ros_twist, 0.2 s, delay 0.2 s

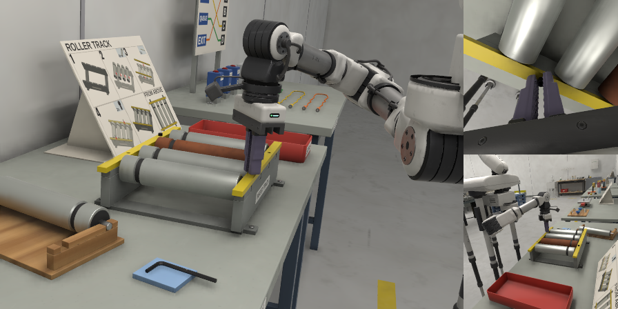R 546 -30 100, 1 0 -100, 65 -76 1, 8. Base. Camera 353 880 377, 24 -93 -27, -96 -27 9

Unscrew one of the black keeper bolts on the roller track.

twist: {linear: {x: 0.000, y: 0.000, z: 0.000}, angular: {x: 0.00, y: 0.00, z: 0.00}}
gripper: {position: 0.023}
cmd_vel: {linear: {x: 0.000, y: 0.000}, angular: {z: 0.00}}
